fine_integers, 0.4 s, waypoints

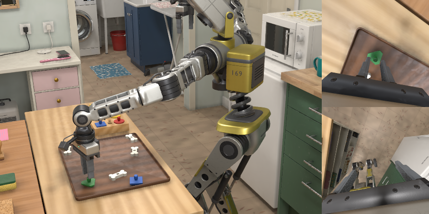R 378 -278 346, 0 0 -100, 0 -100 0, 110. L 197 716 52, 0 0 -100, 92 -38 0, 29. Base. Camera -745 1698 800, 51 -78 -36, -84 -54 -3
37799,-27786,34634,-31415,1,2,11000,19686,71594,5209,26127,17433,-34,2922,0,0,0

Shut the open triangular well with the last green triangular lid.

37827,-27758,34632,-31416,-1,-1,11000,19686,71594,3209,26129,17439,-38,2922,1,0,0
